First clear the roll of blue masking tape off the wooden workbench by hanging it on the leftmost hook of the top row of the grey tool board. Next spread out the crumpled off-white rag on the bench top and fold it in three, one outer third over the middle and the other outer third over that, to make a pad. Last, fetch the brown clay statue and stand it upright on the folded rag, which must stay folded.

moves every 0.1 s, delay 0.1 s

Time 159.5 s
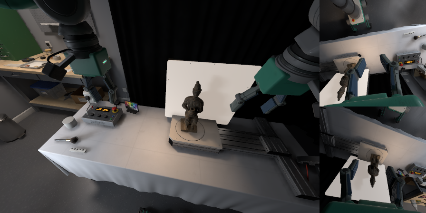C542 R560553308502597526400500508070e637500262 L459554318500600500401500513038e382481286 E508542

hold
hold
R498505506501500500500
R496511514502500500504
R494519522504500500500
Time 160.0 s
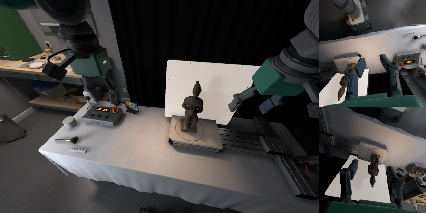C542 R559555311502596527400499508070e636501264 L459554318500600500401500513038e382481286 E508542

R492525528505501499500
R491528533505501499500e488513524
R491529536506500500500e487517525
R492531536506500500500e488517523
R493531535507501500500e486517522
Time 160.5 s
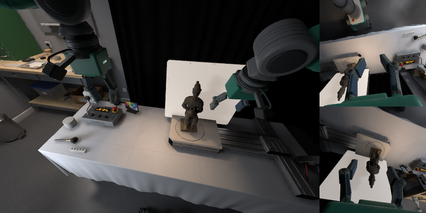C542 R555570328503594535400499509074e630507275 L459554318500600500401500513038e382481286 E508542

R493532535507501500500e485518522
R493531536506500500500e485519522
R494532537506500499500e484520521
R494532537507500499500e483522520
R493531535507500500500
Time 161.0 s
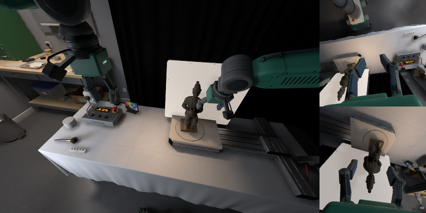C542 R552588348504589545401500510074e622516286 L459554318500600500401500513038e382481285 E508542

R493526532506500500500
R495520523504500500500
R496512515503501500500
R498505507
R500501501502500500500
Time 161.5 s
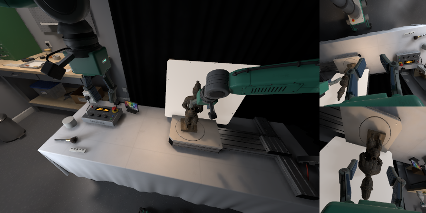C542 R549597359505587550401499511074e615522291 L459553318500600500401500513038e382481285 E508542

hold
R501498498
hold
hold
R500500507
R501502517e493509506
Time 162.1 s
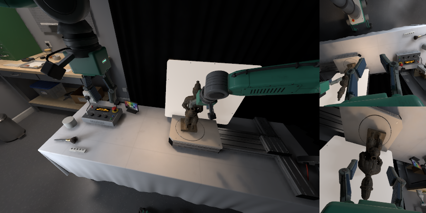C542 R550597360505586551401499511074e616522291 L459553318500600500401500513038e382481285 E508542

R503504528e490512508
R506504536500500501500e487512510
R506504536e485511510
R505503531e485511509
R504503526e485511508
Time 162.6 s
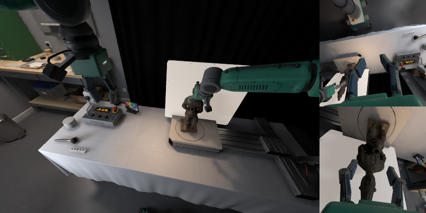C542 R551601376504586550401499511074e609529296 L459554318500600500401500513038e382481285 E508541

R504499524e486509507
R504499520e487509507
R503500517
R502500509
hold
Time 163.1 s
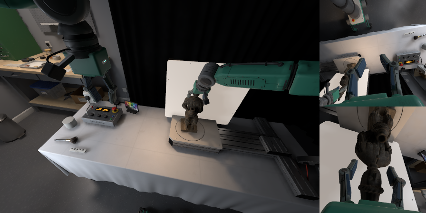C542 R553602388504586550401498511074e603532299 L459554318501600500401500513038e382481285 E508541

hold
R501498498500500500460
R501498499500500500460
R501498499500500500460
R501499499500500500460
